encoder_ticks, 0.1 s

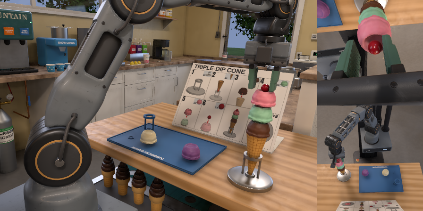R joints 36 20 74 0 86 -36, 446 -283 269, 0 0 -100, 0 -100 0, 38. Torso joints 496. Base. Camera -215 -395 374, 82 51 -26, 54 -84 4
2460,2274,2886,2047,3032,1636,38,496,0,0,2048

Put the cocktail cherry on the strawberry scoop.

2460,2274,2878,2047,3040,1636,43,496,0,0,2048
